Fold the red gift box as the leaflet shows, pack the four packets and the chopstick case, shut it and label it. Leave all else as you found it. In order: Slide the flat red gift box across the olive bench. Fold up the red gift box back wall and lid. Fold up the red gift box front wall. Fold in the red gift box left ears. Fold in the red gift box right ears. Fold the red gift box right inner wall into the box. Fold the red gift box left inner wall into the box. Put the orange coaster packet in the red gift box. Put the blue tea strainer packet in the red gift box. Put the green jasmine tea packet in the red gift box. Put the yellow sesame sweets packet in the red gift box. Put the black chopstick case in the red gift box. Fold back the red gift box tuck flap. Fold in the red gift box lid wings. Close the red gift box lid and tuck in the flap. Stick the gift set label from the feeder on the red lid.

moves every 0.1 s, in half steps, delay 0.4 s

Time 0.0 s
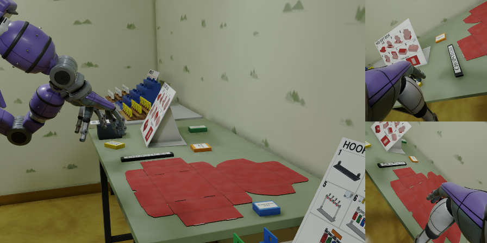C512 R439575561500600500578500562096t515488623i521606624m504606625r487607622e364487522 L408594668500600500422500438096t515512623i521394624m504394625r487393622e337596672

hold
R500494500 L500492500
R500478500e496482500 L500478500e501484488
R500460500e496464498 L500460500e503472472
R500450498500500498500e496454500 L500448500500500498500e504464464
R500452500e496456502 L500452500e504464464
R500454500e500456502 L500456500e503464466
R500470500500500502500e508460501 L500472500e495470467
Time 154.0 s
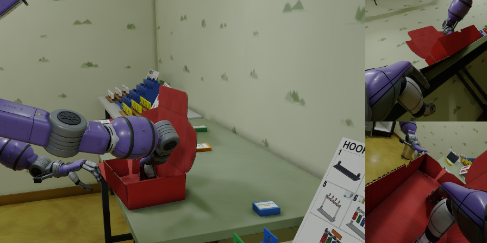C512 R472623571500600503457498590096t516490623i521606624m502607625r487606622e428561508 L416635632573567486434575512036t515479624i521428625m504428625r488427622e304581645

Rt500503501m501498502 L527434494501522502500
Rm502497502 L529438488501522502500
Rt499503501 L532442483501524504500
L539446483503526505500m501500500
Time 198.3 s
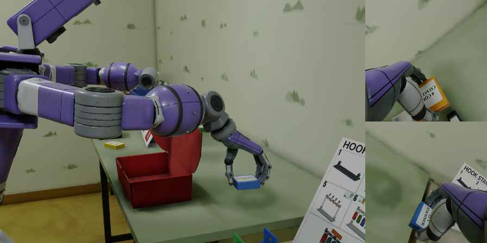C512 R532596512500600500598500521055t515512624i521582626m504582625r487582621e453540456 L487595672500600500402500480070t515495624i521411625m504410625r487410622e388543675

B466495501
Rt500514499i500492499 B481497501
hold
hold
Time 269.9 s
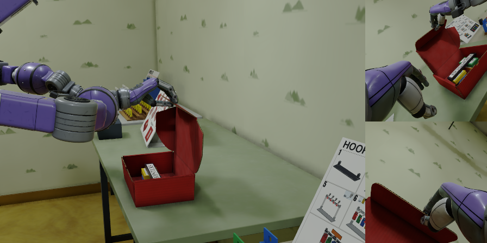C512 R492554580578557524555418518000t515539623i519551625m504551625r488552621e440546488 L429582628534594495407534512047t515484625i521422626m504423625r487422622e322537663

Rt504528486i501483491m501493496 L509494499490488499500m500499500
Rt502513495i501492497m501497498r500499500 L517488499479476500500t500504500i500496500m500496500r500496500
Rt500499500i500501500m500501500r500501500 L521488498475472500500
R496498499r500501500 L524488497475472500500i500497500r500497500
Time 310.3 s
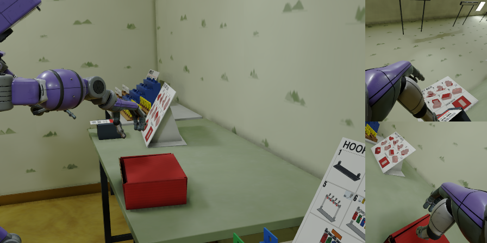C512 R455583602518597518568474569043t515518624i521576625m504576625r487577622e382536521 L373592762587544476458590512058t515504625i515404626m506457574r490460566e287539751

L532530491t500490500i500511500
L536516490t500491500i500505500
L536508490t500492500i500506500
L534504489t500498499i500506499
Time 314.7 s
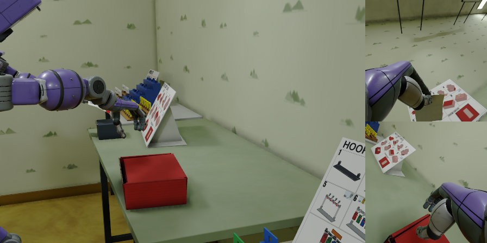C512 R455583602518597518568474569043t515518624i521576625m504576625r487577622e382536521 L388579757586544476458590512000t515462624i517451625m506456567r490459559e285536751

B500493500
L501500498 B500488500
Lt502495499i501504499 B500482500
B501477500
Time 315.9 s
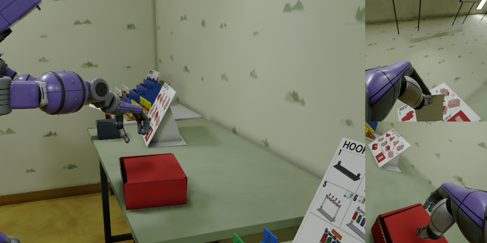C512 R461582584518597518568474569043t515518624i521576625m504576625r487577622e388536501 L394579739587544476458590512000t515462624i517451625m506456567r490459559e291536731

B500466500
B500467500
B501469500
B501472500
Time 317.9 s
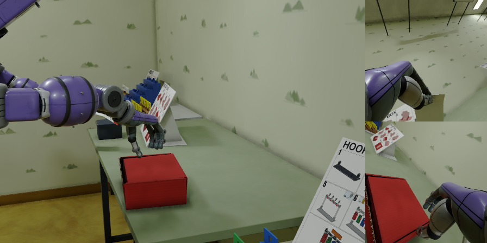C512 R475583544512598515560480578037t515520624i521573625m504573625r488574622e401536468 L409580694587544476458590512000t515462624i517451625m506456567r490459559e303537697

R523502471489468509500i500501500 L550502408
R526500470489468509500 L550502408
R522500473489468509500t500497501 L548502408e568522503
R515500486492480506500 L544500407e573520501
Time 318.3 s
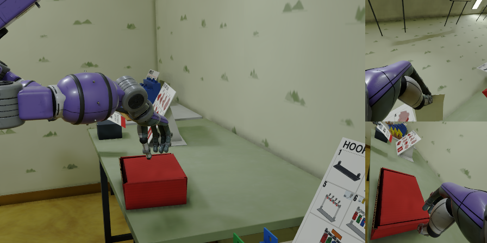C512 R480583538502599510539490592024t515529623i521567624m504570625r488571622e409537475 L420580673587543476459590511000t515462624i517451625m506456567r490459559e311540698

L543498404
R501500498 L545500403501498498500
L547502403
L547502403
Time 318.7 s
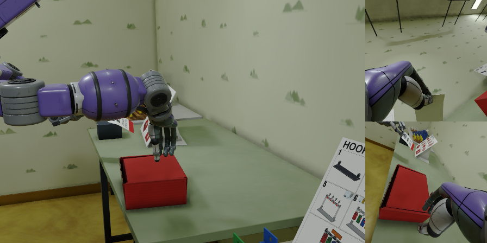C512 R484583532494600503517499598031t515524624i521569625m504570625r488571622e417536486 L430580653587543476459590511000t515462624i517451625m506456567r490459559e325545699

R500500500 L546500399e596532466
L546500401e596528457
L547500403e592528450
L546504407e585530444
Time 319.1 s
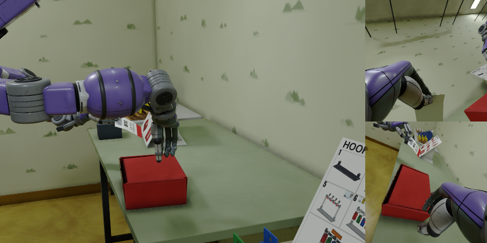C512 R484583531493600501516500599031t515524625i521570625m504570625r488571622e417536486 L440580632587542476459591511000t515462624i517451625m506456567r490459559e344553695

L546504409501500498500e581528438
L547502405e577526431
L545498403e572522425
L546498401498500499500e567520420
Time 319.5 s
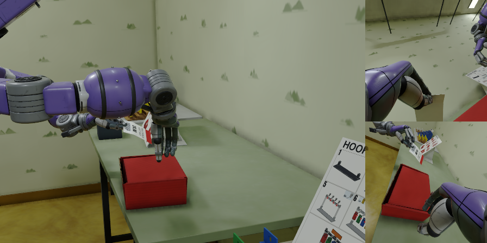C512 R484583531493600501517500599031t515524625i521570625m504570625r488571622e417536486 L450580611588542476459591511000t515462624i517451625m506456567r490459559e364559685

L547498405e562516418
L542498414e550512421
L534498429e539510432
L519498456e521506456
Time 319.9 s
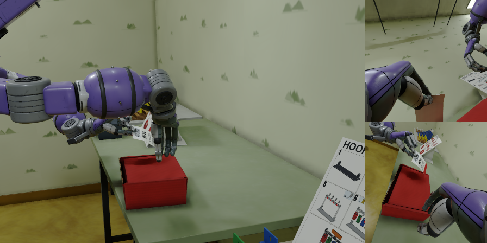C512 R484583531493600501517500599031t515524625i521570625m504570625r488571622e417536486 L460581590588541476460591511000t515462624i517451625m506456567r490459559e380565669

L506500487e506502485
hold
L499502502
hold
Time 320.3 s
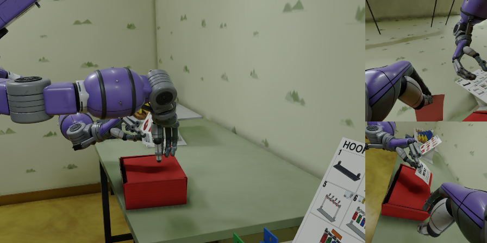C512 R484583531493600501517500599031t515524625i521570625m504570625r488571622e417536486 L469580573588541476460591510000t515462624i517451625m506456567r490459559e388567655

hold
L499500502
hold
hold
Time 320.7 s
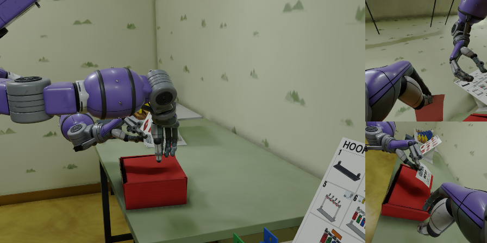C512 R484583531493600501517500599031t515524625i521570625m504570625r488571622e417536486 L469580572588541476460591510000t515462624i517451625m506456567r490459559e388567654

hold
R502508521 L498516501500502500500
R502516544 L494532500500504500500
R499522558e509502517 L492542500500504500500
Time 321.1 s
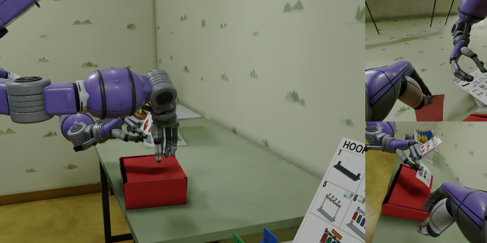C512 R484583531493600501517500599031t515524625i521570625m504570625r488571622e417536486 L469580573588541476460591510000t515462624i517451625m506456567r490459559e388567655

R498520558 L490538499500504500500
R498520558 L488538497
R498520556 L488536497
R501512534 L487536496e494516492
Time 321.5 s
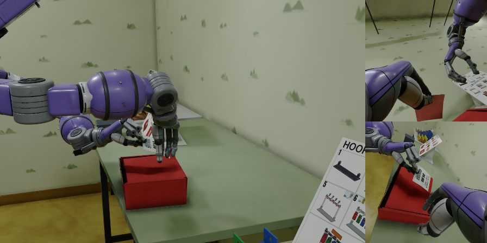C512 R484586539493600501517500599031t515524625i521570625m504570625r488571622e419537488 L468586573588541474461591511000t515462624i517451625m506456567r490459559e386569655

R500504513 L485536495e494514492
L485536494e495518490
L487536494e493518489
L490522497
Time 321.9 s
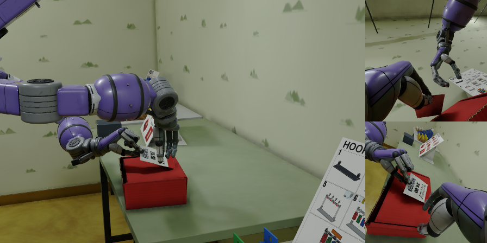C512 R484590550493600501517500599031t515524625i521570625m504570625r488571622e421539493 L465594572587541473461591512000t515462624i517451625m506456567r490459559e385573653

L496508499
hold
hold
hold
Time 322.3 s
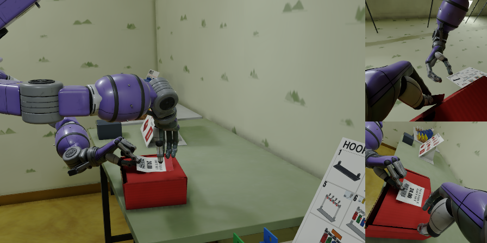C512 R484589550493600501517500599031t515524625i521570625m504570625r488571622e421538493 L462600571587541473461591512000t515462624i517451625m506456567r490459559e383577651

hold
R493506523
R488512547
R484518560
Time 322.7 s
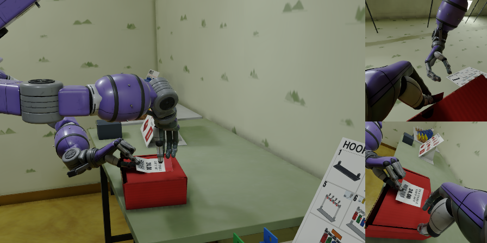C512 R484590550493600501517500599031t515524625i521570625m504570625r488571622e421538493 L463600571587541473461591512000t515462624i517451625m506456567r490459559e383577651

R486520563e510502522
R486522561
R486522561
R488526549
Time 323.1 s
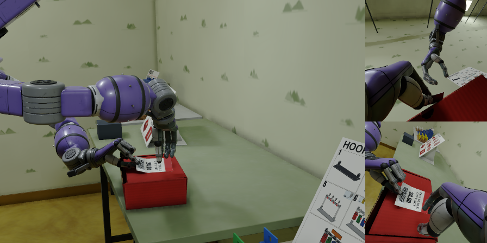C512 R482592558493600501517500599031t515524625i521570625m504570625r488571622e422540495 L463600571587541473461591512000t515462624i517451625m506456567r490459559e383577651

R492528535
R495528517
R499526504
R500528500
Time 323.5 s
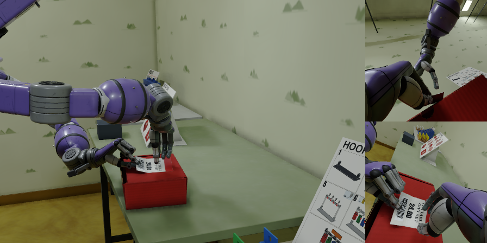C512 R479597570493600501517500599031t515524625i521570625m504570625r488571622e424541500 L463600571587541473461591512000t515462624i517451625m506456567r490459559e383577651

R502526501
hold
R501514498 Li500503499
Rm500502501
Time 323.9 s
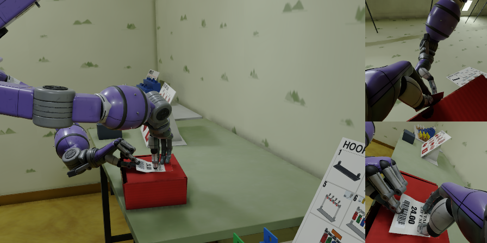C512 R479603573493600501517500599031t515523625i521570625m504569624r488571622e425544502 L463600571587541473461591512000t516463624i517451625m506456567r490459559e383577651

Rt498501500m500503502
Rt498502499 Lt501494498i500502499
L500496500t500498500i500501500
Rm500504502 L502494501t500501500i500499500
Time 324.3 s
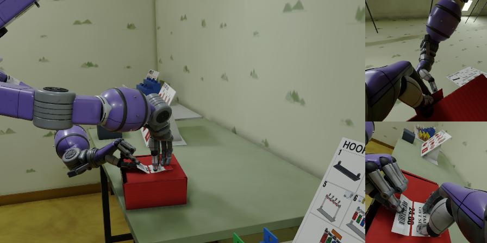C512 R479603573494600501517500599031t516523625i521570625m504568624r488571622e425545502 L463601571587541473461591512000t516463625i517451625m506456567r490459559e383577651

L501494502t500501500
Rt499501500m499505503 L501496502t500501499i500497501
L498498501t500501499i500495501
Rm499506503 L491498502t499504499i498490501m500500501r500500501
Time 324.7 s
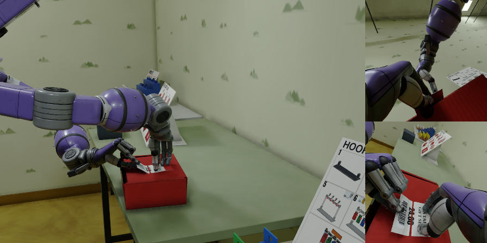C512 R479603573494600502517499599030t515524624i521570625m504568624r488571622e425545502 L463600571587541473461591512000t516465625i517451625m506456567r490459559e383576652

L485498500t499505499i498484502m500500504r500501504
Rm499507503 L484498499t498504499i498488501m500500506r500501505
R501514496t500499501m499507504 L482498499i499495500r500501505
L482498499t500499499i500500499
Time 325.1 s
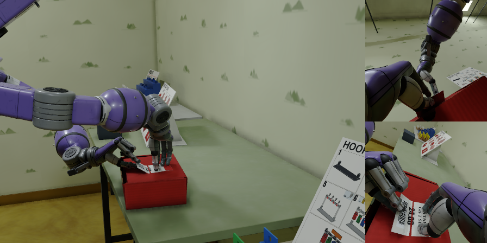C512 R479603573494600502517499599029t514524624i521570625m504568624r488571622e424545502 L462599571587541473461591512003t516470625i517449626m506456567r490459559e383576652

Rm499508504 L482498499t501497499m500500502
L482498499t502496499r500500501
L480498498t503495499
Rm499509503 L482500499500500500500t502496500
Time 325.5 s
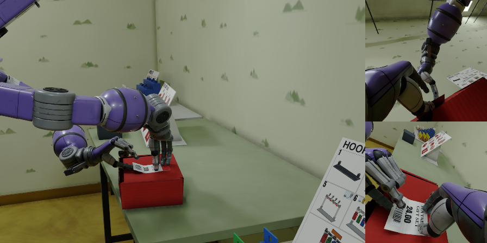C512 R479603573494600502516499599029t515525625i521570625m504568625r488571622e424545502 L459599571587541473461591512014t513476625i515439626m506456573r490460565e382577653

L492502500t501497501
Lt500497501
Rt500499499m500509503 Lt500497500
Rt500498499
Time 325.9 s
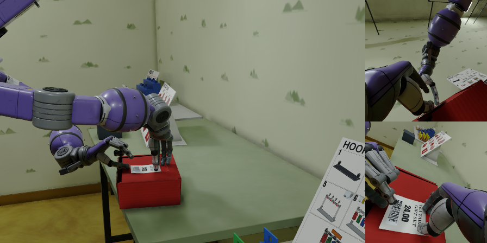C512 R479603573494600502517498599030t515524625i521570625m504569625r488571622e424545502 L455598571587541473461591512010t515472624i516438626m507456574r490460566e381578654

hold
Rt501500500
Rt500501501
Rm499509504 L504502501
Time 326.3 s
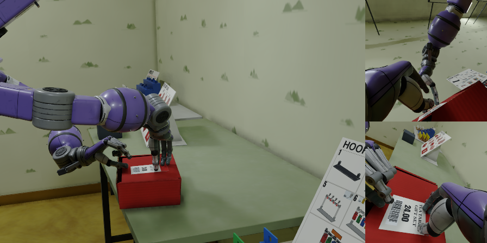C512 R479603573494600502517498599031t515524624i521570625m504569625r488571622e424545502 L455599571587541473461591512006t516469624i516438626m507456574r490460566e381578654

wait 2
Rm499510504
Rt500500499
L487500502500502500500
L460496509500504500500e490496526
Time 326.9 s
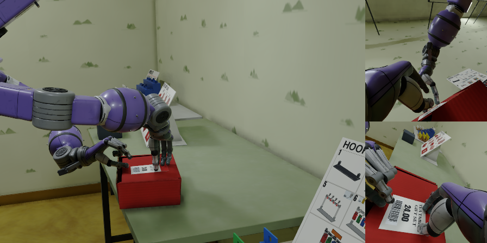C512 R479603573494600503517498599031t515524625i521570625m504569625r488571622e424545502 L455599571587540473461591512006t516468624i516438626m507456574r490460566e381578654

L438498513500506500500e481496536
L424500511500508500500e472502538
R501508498497504503500m499510503 L420512502500510500500e469510528
R500494500497510503500 L424530490500510500500e472522510
R491486502498510501500m499510503e496480484 L439546480500508500500e479530492
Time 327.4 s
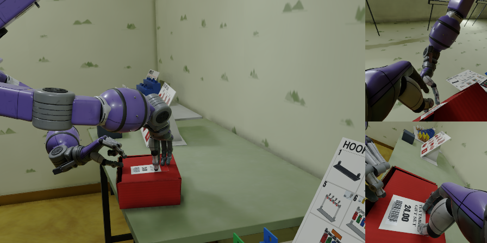C512 R479603573495600503517498599031t515524624i521570625m504570625r488571622e424545502 L447598572587541471462591513006t516468624i516438626m507456574r490460566e378577659

R473488498m500505501e491480474 L469558472e490534472
R460496494m501495498 L495564469500502500500e497532460
R458506494m501491497 L509562469e502528457
R467514499 L511550476
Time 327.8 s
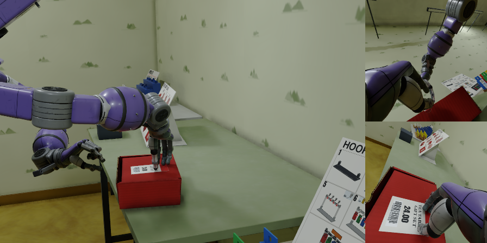C512 R478601573494600502522500598035t515524624i521570625m503579628r488571622e424543500 L431604571585541465462591516006t516468624i516438626m507456574r490460566e373581662

R485522502t500500501m500496499 L507522490
R496522501
hold
R499506498
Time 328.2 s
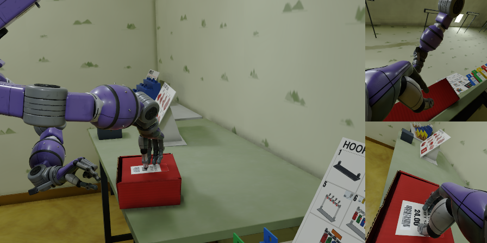C512 R470602572494600502522500598032t515524624i521570625m504572626r488571622e421541494 L432616565584540465463592516006t516468624i516438626m507456574r490460566e372588653

R499494498
R492486498
R482486499
R474496496
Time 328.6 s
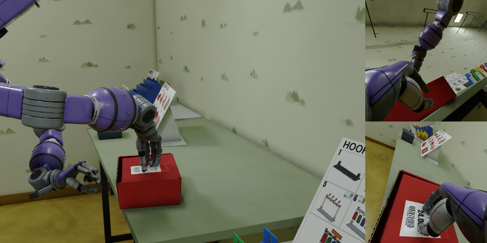C512 R470603573494600502522499598031t515524625i521570625m504570625r488571622e421542494 L432617564584541465463591516006t516468624i516438626m507456574r490460566e372588653

R473508494
R478516496
R490524497
R499520498
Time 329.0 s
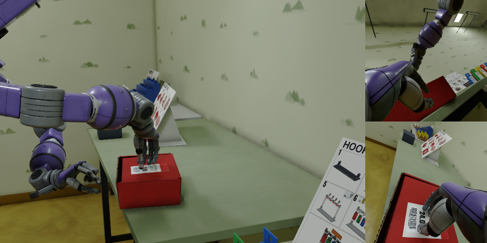C512 R466601572494600502522500598031t515524625i521570625m504570626r488571622e420541491 L432616564584541465463591516006t516468624i516438626m507456574r490460566e372588653

R499516496
R499510496
R501496498e503490503
R495490496
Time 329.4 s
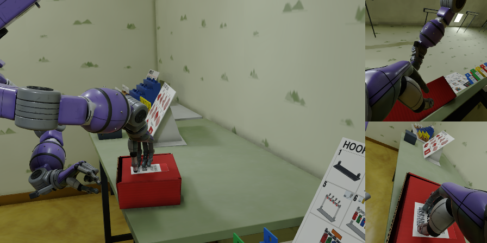C512 R464603572494600502522499598031t515524625i521570625m504569625r488571622e419542490 L432616564584541465463591516006t516468624i516438626m507456574r490460566e372588653

R486488498
R476496497
R474504496
R480512496
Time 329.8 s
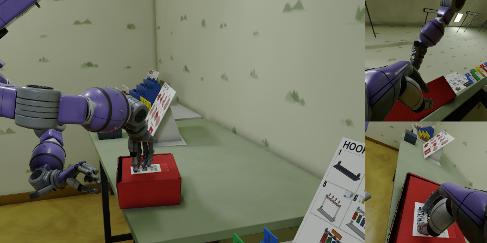C512 R463602571494600502522500598031t515524625i521570625m504570625r488571622e419541489 L432617564584541465462591516006t516468624i516438626m507456574r490460566e372588653

R490522497
R499520498
hold
R501508496
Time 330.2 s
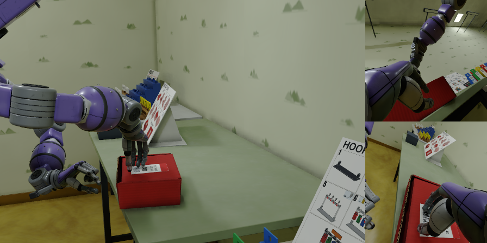C512 R459603570494600502522500598031t515524625i521570625m504570626r488571622e417540486 L432616564584541465463591516006t516468624i516438626m507456574r490460566e373588653

R501496498
R501472496
R503444490
R502434471e486470477
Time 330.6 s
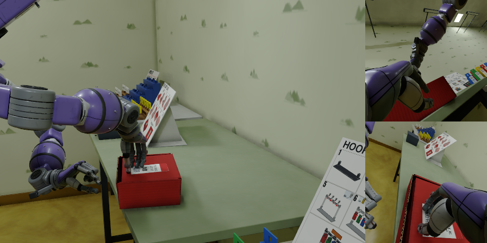C512 R458604571494600502522499598030t515524625i521570625m504570624r488571622e417541486 L432617564584541465463591516006t516468624i516438626m507456574r490460566e372588653

R501436442e472472460
R502450417e462482451
R502458401e452488444
R502464394e451492448
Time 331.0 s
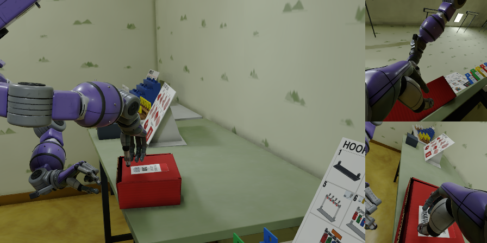C512 R459596569494600502522500598031t515524625i521570625m504570626r488571622e417539485 L432617564584541465463591516006t516468624i516438626m507456574r490460566e373588653

R502460394
R502464402
R501470411
R503478434
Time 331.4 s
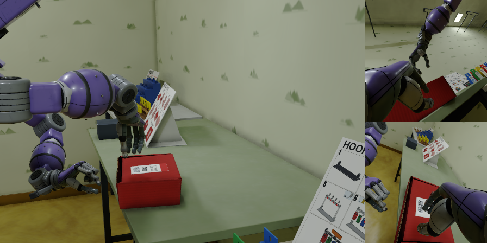C512 R459584548494600502522499598031t515524625i521570625m504570626r488571622e406534472 L432617564584541465463591516006t516468624i516438626m507456574r490460566e373588653

R503490470
hold
hold
R500500500
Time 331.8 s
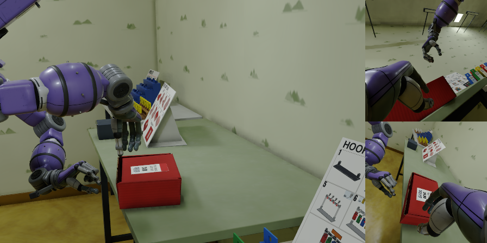C512 R459577529494600502522499598031t515524625i521570625m504570626r488571622e398533466 L432616564584541465463591516006t516468624i516438626m507456574r490460566e372588653

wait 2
L498500499
hold
L498500499
hold
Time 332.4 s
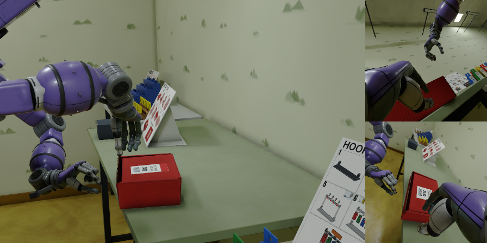C512 R459577528494600502522500598031t515524625i521570625m504570626r488571622e398533466 L432617564584541465463591516006t516468624i516438626m507456574r490460566e372588653

hold
R485500479503512497500t500497500i500503501m500502500r500502500 L526496497
R468498459509524492500t500492500i500508501m500508500r500508500 L550492492
R461496449509530490500t500487500i500513500m500513500r500513500 L555488489
R462496451509530490500t500483500i500516500m500516500r500514500 L548490491e523486484
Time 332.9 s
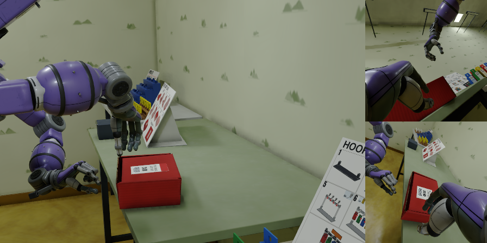C512 R459577528494600502522500598031t515524625i521570625m504570626r488571622e398533466 L432616564584541465463591516006t516468624i516438626m507456574r490460566e372588653

R466496454509530492500t500482500i500517500m500517500r500517500 L542494500e520486489
R467498457509528492500t500482500i500517500m500517500r500516500 L532498503e512490493
R467496455509528492500t500482498i500514499m500518499r500518500 L528500504
R469496455509526492500i500509499e420510483 L526500504
